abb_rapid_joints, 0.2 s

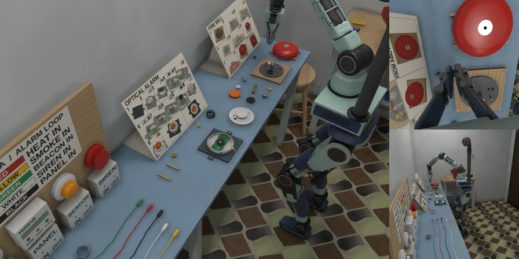R joints 13 49 -24 81 22 54 29, 546 -280 912, 1 -1 -100, -95 -31 -1, 7. Torso joints 380. Base. Camera -233 1399 2046, 43 -55 -71, -79 -61 -1
MoveAbsJ [13.3,49.0,-24.0,81.0,22.5,53.9,29.1], vmax, fine, tool0;
g_MoveTo 6.7;
Set_torso [380.4];
Set_base [0.0,0.0,0.0];

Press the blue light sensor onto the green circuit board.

MoveAbsJ [6.6,43.5,-24.6,92.0,22.1,49.2,33.5], vmax, fine, tool0;
g_MoveTo 0.0;
Set_base [0.0,0.2,0.0];
